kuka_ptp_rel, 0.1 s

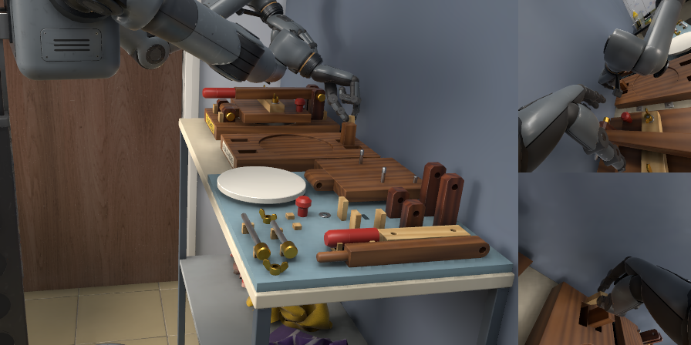R joints 65 -1 -67 45 4 -90 82, 702 5 896, 13 -41 -90, 87 -38 30, 0, tips 16 38 123, 24 58 124, 6 45 64, -14 43 56. L joints 40 23 10 83 63 -97 -50, 652 235 980, 9 -19 -98, -39 90 -21, 96, tips 17 13 122, 29 -106 123, 6 -107 125, -18 -107 121. Torso joints 652. Base. Camera -91 -1167 1246, 41 85 -34, 91 -41 6

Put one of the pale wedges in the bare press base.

R: PTP_REL {A1 -0.23, A2 0.14, A3 -0.03, A4 0.28, A5 -0.14, A6 -0.07, A7 0.07}
